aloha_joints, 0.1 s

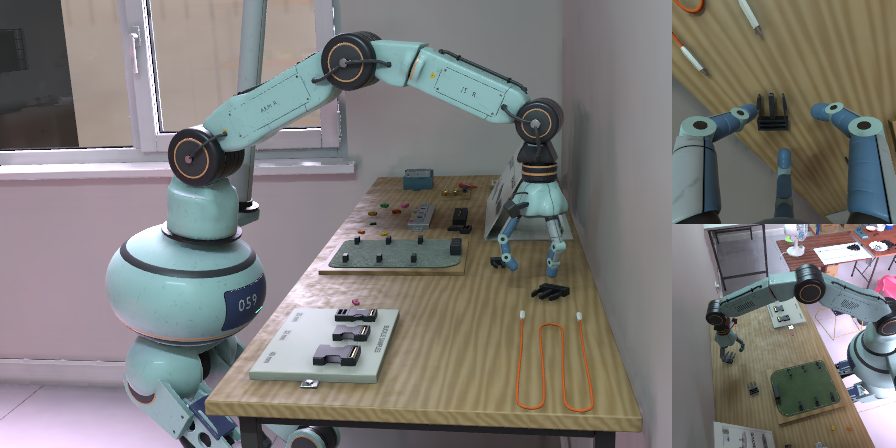R joints -5 46 58 -1 65 -129, 622 59 59, 0 0 -100, -70 71 0, 69, tips 0 -42 147, 37 22 147, -37 22 146. Torso joints 184. Base. Camera 989 -1335 482, -47 85 -23, 88 47 -5
[-0.094, 0.805, 1.017, -0.021, 1.137, -2.248, 0.49, 0.000, -0.042, 0.147, 0.037, 0.022, 0.147, -0.037, 0.022, 0.146, 0.184, 0.000, 0.000, 0.000]

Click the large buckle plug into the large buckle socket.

[-0.129, 0.905, 0.856, -0.025, 1.193, -2.219, 0.49, 0.000, -0.042, 0.146, 0.038, 0.022, 0.147, -0.037, 0.022, 0.146, 0.184, 0.000, 0.000, 0.000]
